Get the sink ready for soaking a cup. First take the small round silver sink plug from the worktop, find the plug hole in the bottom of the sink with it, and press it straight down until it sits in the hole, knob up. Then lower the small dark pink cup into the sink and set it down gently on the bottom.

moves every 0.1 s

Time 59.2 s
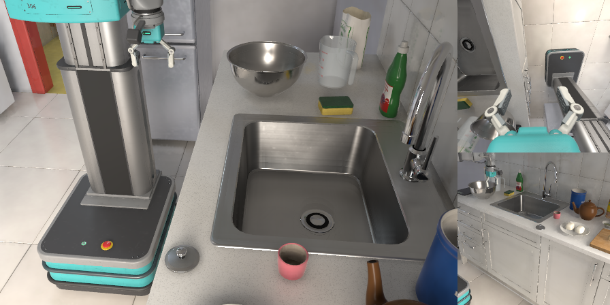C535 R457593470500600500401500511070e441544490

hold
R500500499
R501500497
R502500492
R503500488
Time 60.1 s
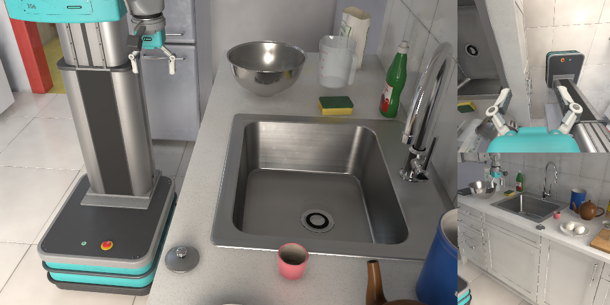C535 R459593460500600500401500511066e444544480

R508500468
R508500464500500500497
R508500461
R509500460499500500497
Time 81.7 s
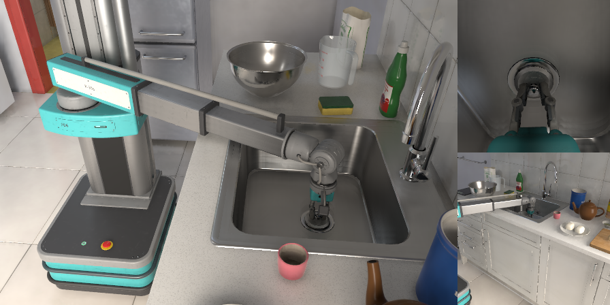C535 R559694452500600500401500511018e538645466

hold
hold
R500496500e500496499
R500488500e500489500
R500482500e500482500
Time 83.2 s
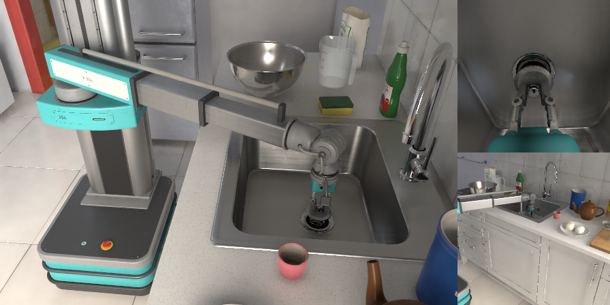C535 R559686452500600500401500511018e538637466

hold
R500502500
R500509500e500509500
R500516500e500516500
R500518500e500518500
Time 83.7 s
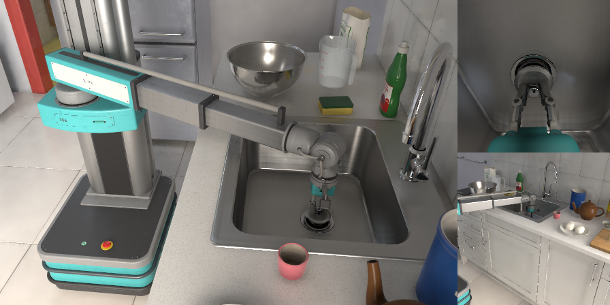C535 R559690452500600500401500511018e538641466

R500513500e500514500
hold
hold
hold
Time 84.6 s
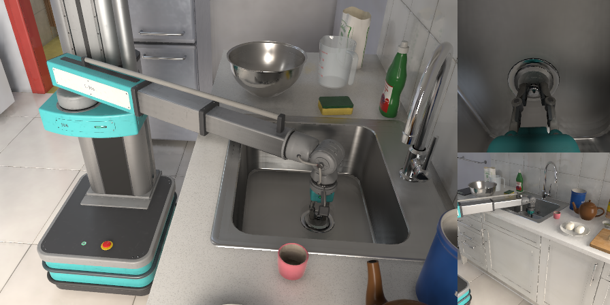C535 R559694452500600500401500511018e538645466

hold
hold
R500501500
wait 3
R500500500
hold
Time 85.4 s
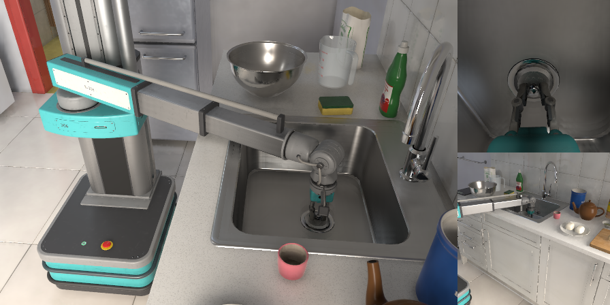C535 R559694452500600500401500511018e538645466

hold
hold
R500500500500500500521
hold
hold
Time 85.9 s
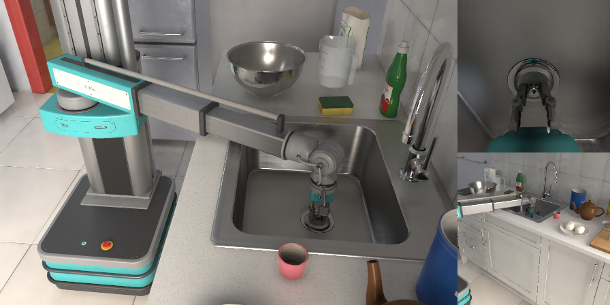C535 R559694452500600500401500511022e538645466

hold
hold
hold
hold
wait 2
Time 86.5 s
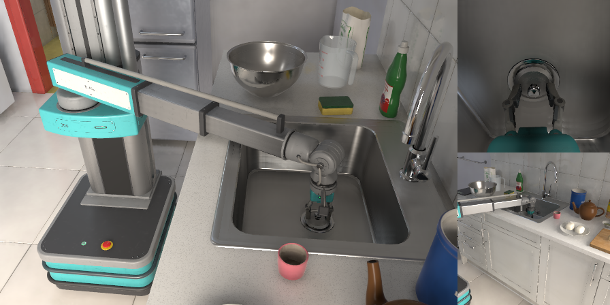C535 R559694452500600500401500511040e538645466

R500496500e500497500
R500492500e500492500
R500486500e500487500
R500482500e500482500
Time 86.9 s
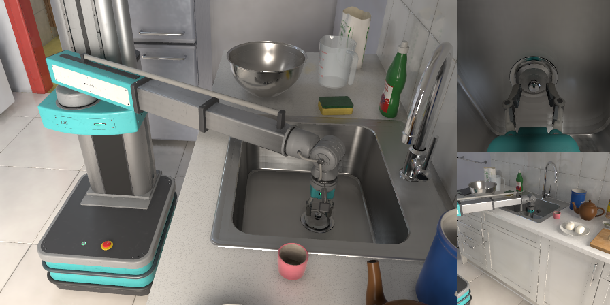C535 R559690452500600500401500511040e538642466

R500477500e500479500
R500474501e500478500
R500471500e500478500
R500471500e500478500
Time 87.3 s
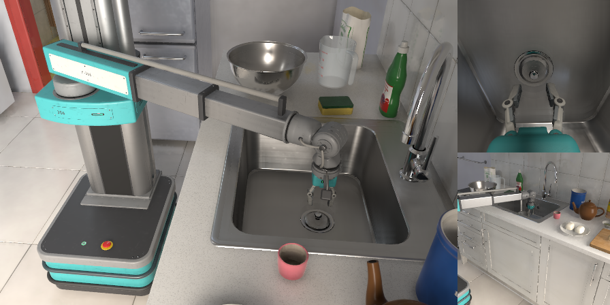C535 R559681452500600500401500511040e538632466

R500471500e500478500
R500472500e500478500
R500470500e500478500
R499470500e500478500
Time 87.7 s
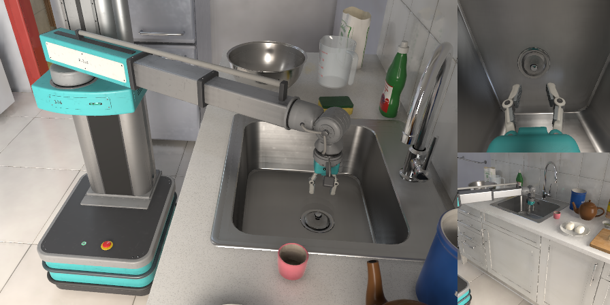C535 R559670452500600500401500511040e538622466

R499471500e500478500
R500471500e500478500
R500471500e501478500
R500472500e501478500
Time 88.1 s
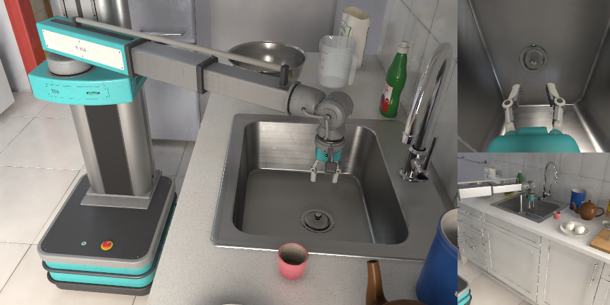C535 R559660452500600500401500511040e538612466

R500471500e501478500
R500471500e501478500
R500471500e500478500
R500472500e500478500
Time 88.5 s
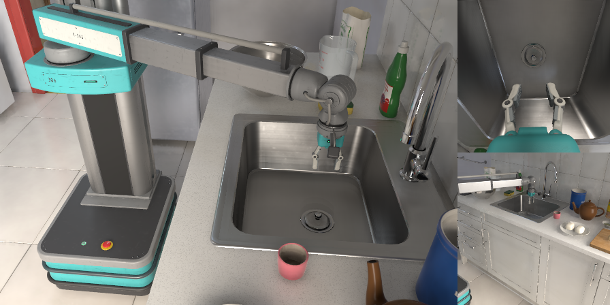C535 R559651452500600500401500511040e538602466

R500471500e501478500
R500471500e500478500
R500471500e500478500
R500473500e500478500
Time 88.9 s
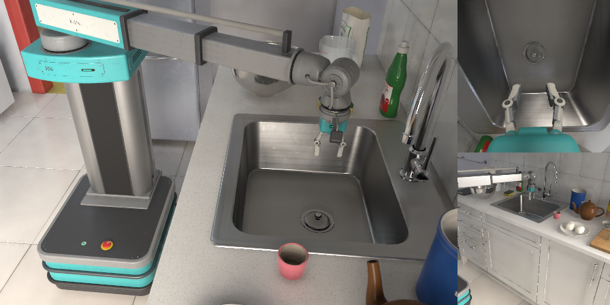C535 R559640452500600500401500511040e538592466

R500477500e500478500
R500483500e500483500
R500491500e500491500
hold
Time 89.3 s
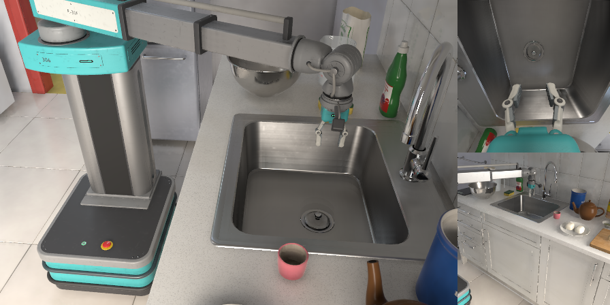C535 R559634452500600500401500511040e538585466

hold
R499500498
R498499495500500500503
R496499491
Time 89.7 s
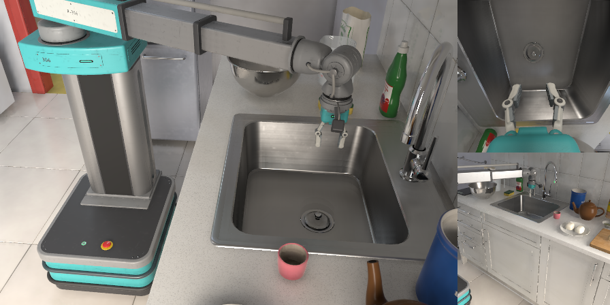C535 R559634451500600500401500511041e538585465

R494500487500500500504
R493500482
R491500477500500500503
R489500473
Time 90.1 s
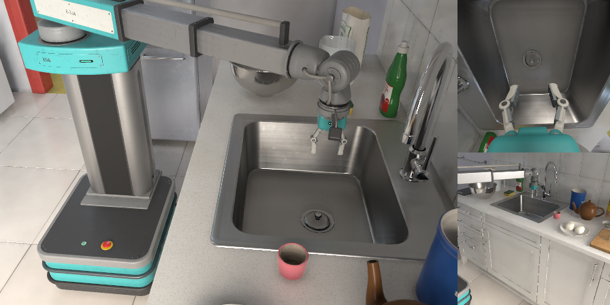C535 R555634442500600500401500511047e535585458

R488500470500500500504
R486500466
R484499464500500500504
R483499461
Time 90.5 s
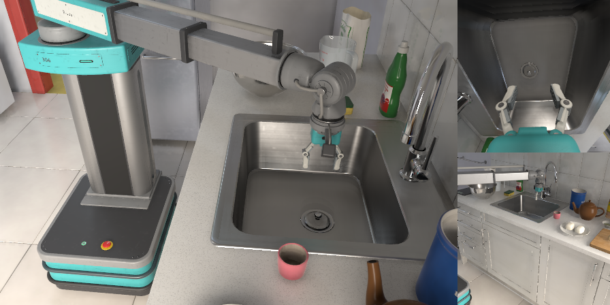C535 R549634427500600500401500511053e530585445

R484500459500500500504
R483500458
R482500459500500500505
R482500460
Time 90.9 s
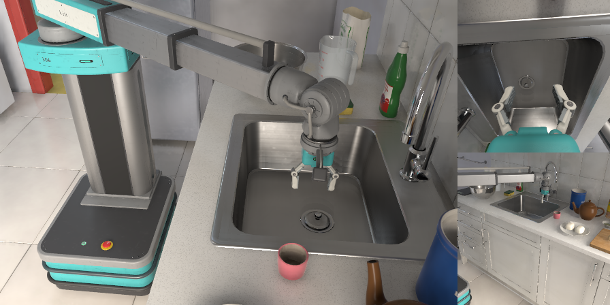C535 R541634409500600500401500511061e524585429

R483500460499500500504
R485500461
R486499463500500501504
R487500467
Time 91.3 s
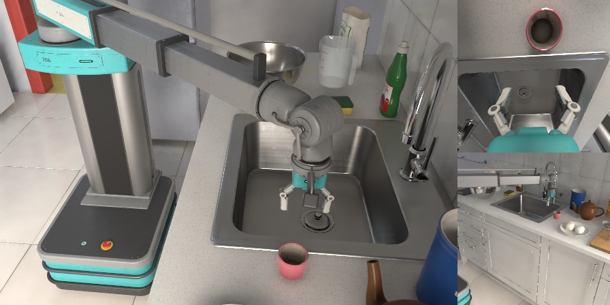C535 R534634393500600500401500511067e518585413

R487500469500500500503
R488500472
R490500475
R492500480
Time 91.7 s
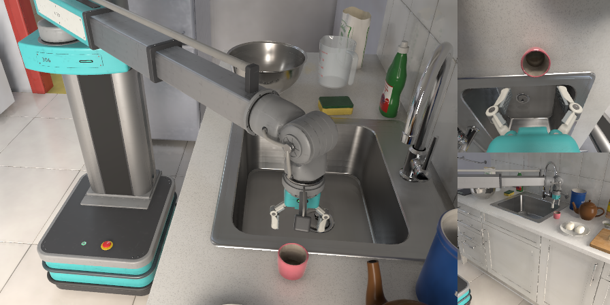C535 R529634381500600500401500511068e514585402

R493500484
R495500488
R497500492
hold
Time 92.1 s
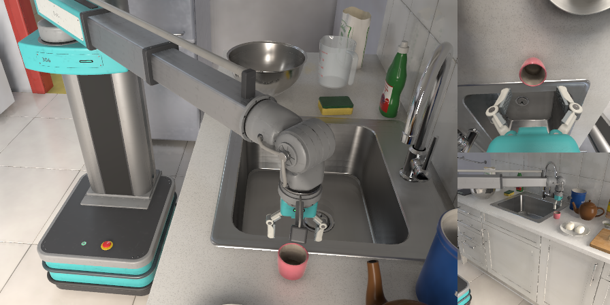C535 R527634377500600500401500511068e512585396

hold
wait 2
R500500499
R501500498
R501500498
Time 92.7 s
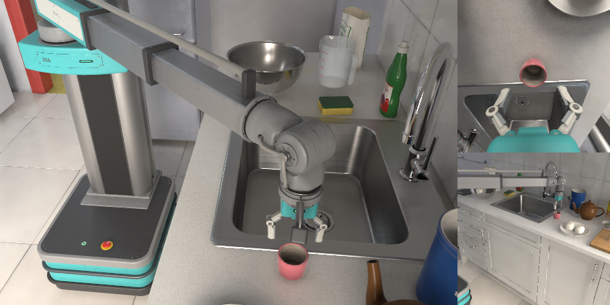C535 R528634376500600500401500511068e512585396

hold
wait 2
R500505500e500505501
R500513500e500513501
R500521500e500519501
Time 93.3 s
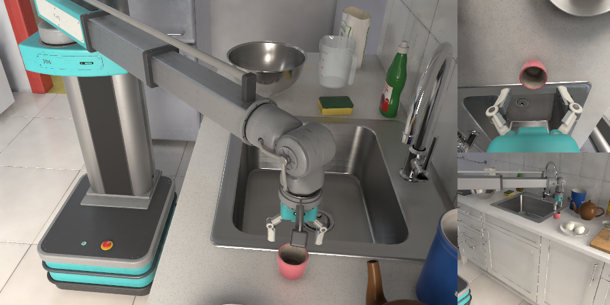C535 R528635376500600500401500511068e512588396

R500526500e500522501
R500527500e500522501
R500524500e500522500
R500519500e500519501
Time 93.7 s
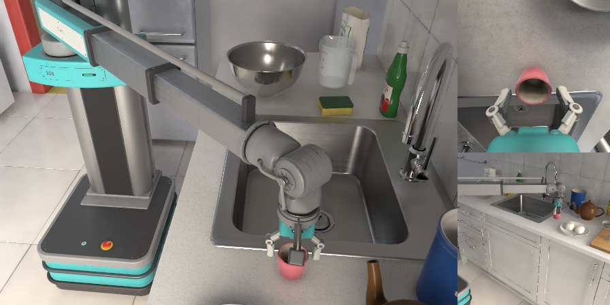C535 R528647376500600500401500511068e512598396

hold
R500501501
hold
R500500500
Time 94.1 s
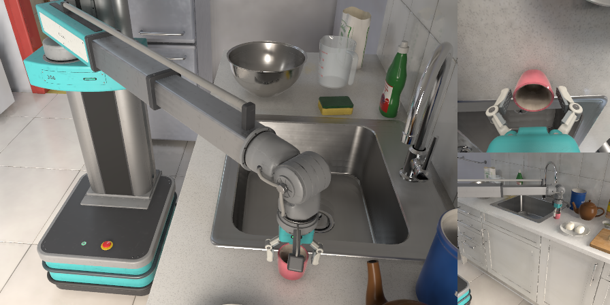C535 R528649376500600500401500511068e512600396

hold
R500500500500500500482
hold
hold
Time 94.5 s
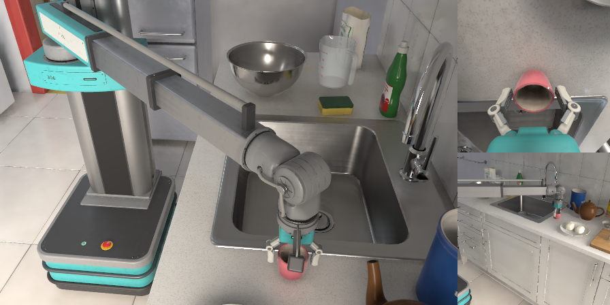C535 R528649376500600500401500511066e512600396

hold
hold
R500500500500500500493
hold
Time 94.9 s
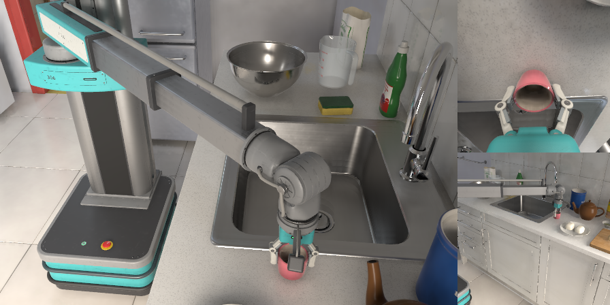C535 R528649376500600500401500511054e512600396

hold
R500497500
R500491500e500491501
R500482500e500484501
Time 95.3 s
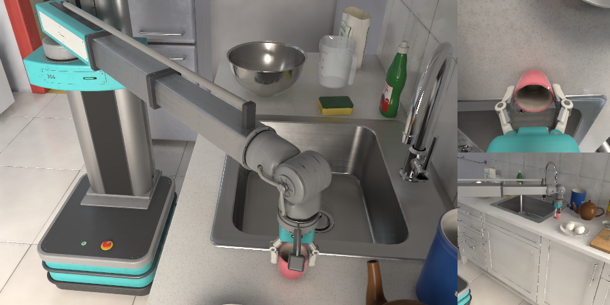C535 R528648376500600500401500511054e512599396

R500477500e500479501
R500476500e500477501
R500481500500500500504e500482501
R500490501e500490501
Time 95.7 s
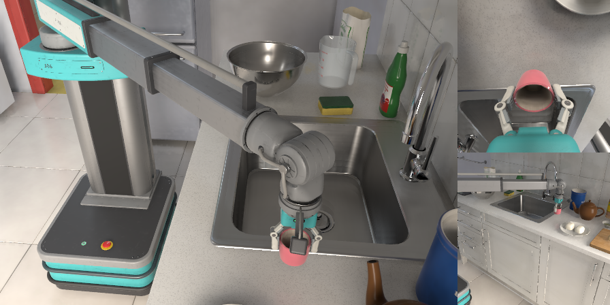C535 R528638376500600500401500511055e512590396

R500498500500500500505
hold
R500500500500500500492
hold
